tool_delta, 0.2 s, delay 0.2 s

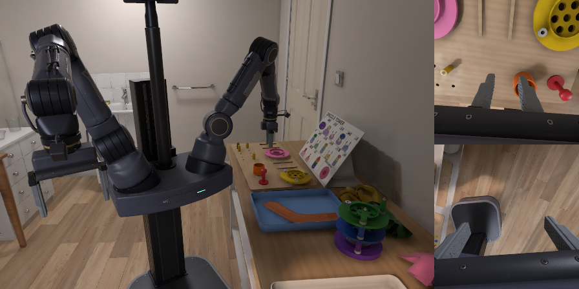R -309 311 525, 0 100 0, -87 0 -50, 110. L 254 491 1361, 0 100 0, 10 0 -99, 34. Base. Camera 1410, -1 34 94, 100 3 0

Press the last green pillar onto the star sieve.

R500500500500500500500 L467399515500500500503 B500500500
